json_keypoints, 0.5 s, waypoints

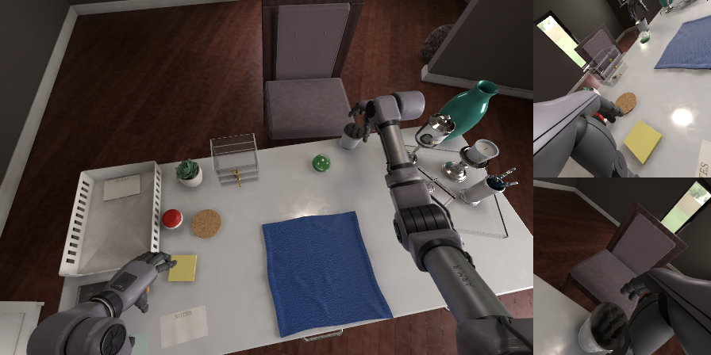R 633 -520 885, -1 1 -100, 99 -17 -1, 96, tips 15 -12 123, 26 105 124, 5 106 125, -16 106 122, -40 102 103. L 356 222 888, 0 0 -100, -76 65 0, 96, tips 15 12 123, 26 -105 124, 5 -106 125, -16 -106 122, -40 -102 103. Base. Head -20 62. Camera 221 -22 1544, 44 -16 -88, -34 -94 0
{"right": {"points": [634.0, -521.2, 1004.9, 576.1, -510.4, 885.3, 690.4, -530.0, 884.5], "thumb": [14.6, -11.9, 123.0], "index": [25.9, 105.5, 124.3], "middle": [5.0, 106.2, 125.2], "ring": [-16.1, 106.0, 121.8], "little": [-39.7, 101.9, 103.2]}, "left": {"points": [355.5, 221.6, 1007.6, 311.6, 259.1, 887.4, 400.2, 184.2, 887.7], "thumb": [15.0, 12.0, 123.1], "index": [25.9, -105.5, 124.4], "middle": [5.0, -106.3, 125.3], "ring": [-16.1, -106.3, 121.7], "little": [-39.7, -102.1, 103.2]}, "base": [0.0, 0.0, 0.000], "head": [-0.348, 1.083]}

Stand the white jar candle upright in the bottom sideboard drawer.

{"right": {"points": [648.1, -521.1, 949.5, 592.2, -511.5, 829.7, 703.1, -530.6, 829.3], "thumb": [14.6, -4.4, 124.0], "index": [24.9, 98.5, 125.3], "middle": [5.0, 102.2, 125.2], "ring": [-16.1, 103.0, 121.8], "little": [-39.2, 99.9, 104.7]}, "left": {"points": [354.9, 221.8, 1007.4, 310.8, 259.1, 887.3, 399.4, 184.2, 887.5], "index": [25.9, -105.4, 124.4], "middle": [5.0, -106.2, 125.3], "little": [-39.7, -102.0, 103.2]}, "base": [-0.1, 0.2, 0.000], "head": [-0.350, 1.082]}
